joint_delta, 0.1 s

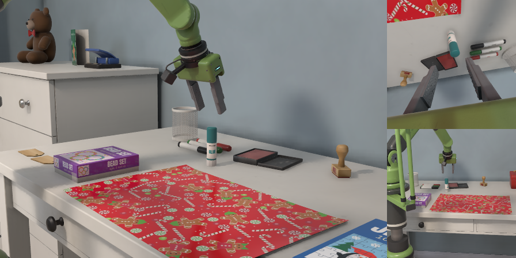R joints -17 47 91 28 31 -73, 500 219 145, 25 35 -90, -79 61 2, 56. Camera 549 -886 306, -8 98 -19, 100 8 0

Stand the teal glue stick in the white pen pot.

R477514501548472459500
